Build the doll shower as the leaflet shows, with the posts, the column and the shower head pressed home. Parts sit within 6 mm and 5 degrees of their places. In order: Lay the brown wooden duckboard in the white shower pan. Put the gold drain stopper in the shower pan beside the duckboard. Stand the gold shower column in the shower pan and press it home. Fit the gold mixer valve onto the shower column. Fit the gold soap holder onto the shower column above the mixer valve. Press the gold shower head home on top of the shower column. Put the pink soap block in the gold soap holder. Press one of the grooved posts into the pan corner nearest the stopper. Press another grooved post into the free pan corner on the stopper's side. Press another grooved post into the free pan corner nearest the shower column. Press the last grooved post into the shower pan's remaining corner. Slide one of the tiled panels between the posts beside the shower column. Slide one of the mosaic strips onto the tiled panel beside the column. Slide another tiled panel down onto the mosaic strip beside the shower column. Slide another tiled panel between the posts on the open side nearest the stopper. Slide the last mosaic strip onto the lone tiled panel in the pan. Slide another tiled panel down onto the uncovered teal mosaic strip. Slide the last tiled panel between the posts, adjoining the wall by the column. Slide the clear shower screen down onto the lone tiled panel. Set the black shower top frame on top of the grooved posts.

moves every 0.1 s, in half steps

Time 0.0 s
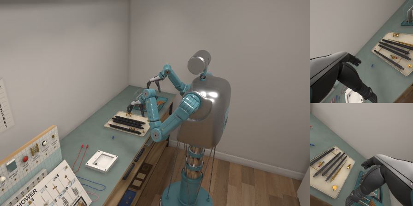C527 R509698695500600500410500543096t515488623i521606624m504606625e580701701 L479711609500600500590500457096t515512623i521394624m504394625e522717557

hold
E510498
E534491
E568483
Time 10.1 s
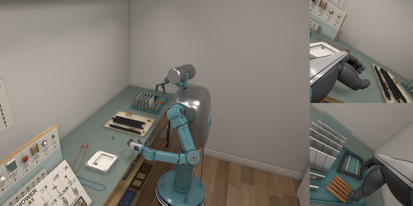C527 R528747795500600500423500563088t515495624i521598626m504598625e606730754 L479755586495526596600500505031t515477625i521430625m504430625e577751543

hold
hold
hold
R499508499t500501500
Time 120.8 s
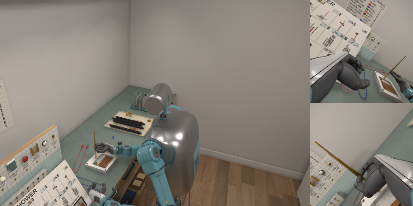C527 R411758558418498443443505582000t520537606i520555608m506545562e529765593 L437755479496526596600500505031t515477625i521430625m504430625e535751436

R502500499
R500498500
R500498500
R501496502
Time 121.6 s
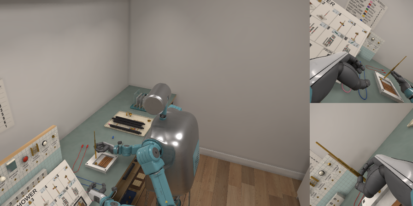C527 R411757558418498443443505582000t518537606i519555608m506545562e529765594 L437755479496526596600500505031t515477625i521430625m504430625e535751436

hold
hold
hold
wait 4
R500500500t501507497
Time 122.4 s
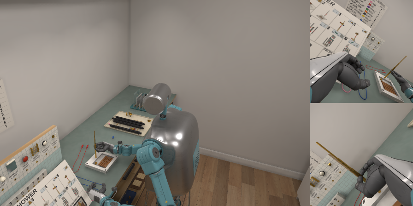C527 R411756558418498443443505582000t518537606i519555608m506545562e529765594 L437755479496526596600500505031t515477625i521430625m504430625e535751436

R500502500
Rt500506497i501491493
R500502500t500505498i501493495
Rt500502500i501497499
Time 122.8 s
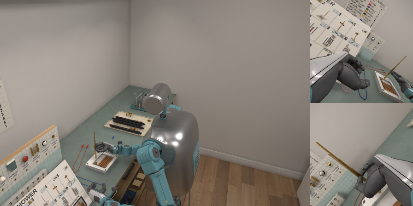C527 R411757558418497443443505582000t517536606i519555608m506545562e529765593 L437755479496526596600500505031t515477625i521430625m504430625e535751436

R502502499t501500500i501500500
Rt500499500i500501500
Rt500498499i500502499
Rt500497500i500503499
Rt500496501i500503500
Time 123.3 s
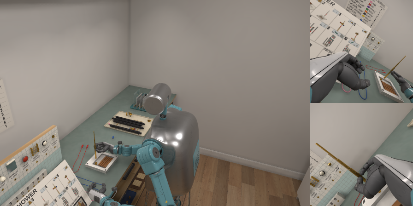C527 R411757558418498443443505582003t518534606i519558608m506545562e529765593 L437755479496526596600500505031t515477625i521430625m504430625e535751436

Rt501498500i500503500m500500501
Rt500499500i499504500m500499505
Rt500495500i499507499m500498507
Ri498506500m500498507
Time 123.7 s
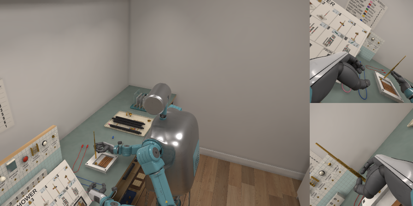C527 R411757558418498443443505582009t518530607i518564608m506544568e529765593 L437755479496526596600500505031t515477625i521430625m504430625e535751436

Rm500499507
Rt499499499i499502500
hold
Rt500498500i500502500m500501502
Rt500497500i500503500
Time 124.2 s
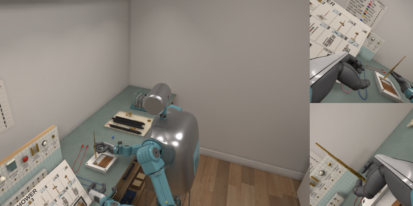C527 R411757558418498443443505582012t517527606i517567608m506543573e529765593 L437755479496526596600500505031t515477625i521430625m504430625e535751436

Rm500500501
hold
Rt500498500i500502500
R505500505
R513498509t499498500i499502500
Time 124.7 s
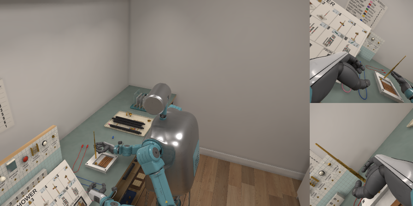C527 R412757558418498443443505582018t517524606i517570608m506543574e530765594 L437755479496526596600500505031t515477625i521430625m504430625e535751436

R523494517e519500524
R533488522t499497500i499502500
R542480526t500496500i500503500
R545470530t500497500e544502519
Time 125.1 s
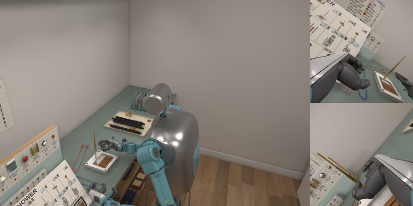C527 R419754563418498443443505582023t516520606i517573608m506543574e535765600 L437755479496526596600500505031t515477625i521430625m504430625e535751436

R538464527t499493502i499507501e542502510
R530466521e532500504
R518480512
hold
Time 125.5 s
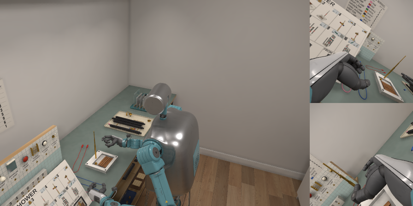C527 R425748567418498443443505582031t516515608i516579609m506543574e542765601 L437755479496526596600500505031t515477625i521430625m504430625e535751436

R500498500
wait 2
Rt501498503i500503505
Rt503492511i499511513
Rt500483515i499520515
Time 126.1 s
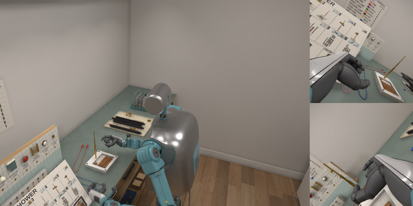C527 R425748567418498443443505582036t517512612i515584615m506543574e542765601 L437755479496526596600500505031t515477625i521430625m504430625e535751436

Rt499477511i500519510
Rt498482505i501514503
Rt499489500
hold
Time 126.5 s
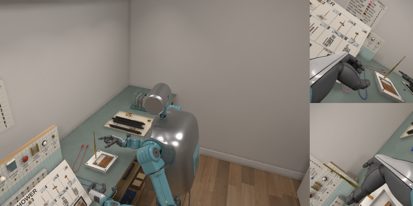C527 R425748567418498443443505582070t516489623i515605624m506543574e542765601 L437755479496526596600500505031t515477625i521430625m504430625e535751436

hold
hold
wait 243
R501498504503498497500
R503494510507496494500
